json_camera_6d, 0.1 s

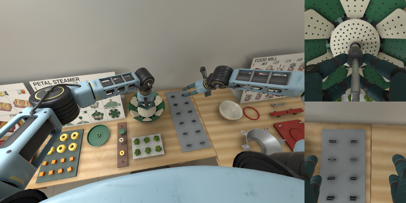R 248 -62 670, -8 14 99, 98 -16 10, 112, tips 18 -66 131, 19 65 131, -19 65 132, -19 -65 131. L -33 21 681, 0 54 84, 100 -4 2, 19, tips 19 18 130, 19 -18 131, -19 -5 126, -19 6 126. Base. Head -9 57. Camera 705, 0 -54 -84
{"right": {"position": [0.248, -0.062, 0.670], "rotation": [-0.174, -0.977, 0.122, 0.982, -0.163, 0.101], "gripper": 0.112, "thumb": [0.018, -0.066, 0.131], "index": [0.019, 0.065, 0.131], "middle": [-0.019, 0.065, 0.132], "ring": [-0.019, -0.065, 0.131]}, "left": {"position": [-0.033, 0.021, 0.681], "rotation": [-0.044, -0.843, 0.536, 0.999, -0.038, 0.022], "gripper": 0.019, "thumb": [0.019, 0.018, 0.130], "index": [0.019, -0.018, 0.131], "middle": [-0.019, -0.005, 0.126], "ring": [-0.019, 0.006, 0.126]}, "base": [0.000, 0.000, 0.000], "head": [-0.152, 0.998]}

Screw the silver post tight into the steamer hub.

{"right": {"position": [0.248, -0.062, 0.671], "rotation": [-0.175, -0.977, 0.122, 0.982, -0.163, 0.100], "gripper": 0.112, "thumb": [0.018, -0.066, 0.131], "index": [0.019, 0.066, 0.132], "middle": [-0.019, 0.066, 0.131], "ring": [-0.019, -0.066, 0.132]}, "left": {"position": [-0.037, 0.022, 0.682], "rotation": [0.178, -0.825, 0.537, 0.984, 0.149, -0.097], "gripper": 0.004, "thumb": [0.019, 0.001, 0.124], "index": [0.019, 0.009, 0.119], "middle": [-0.019, 0.007, 0.120], "ring": [-0.019, -0.007, 0.120]}, "base": [0.000, 0.000, 0.000], "head": [-0.150, 0.998]}
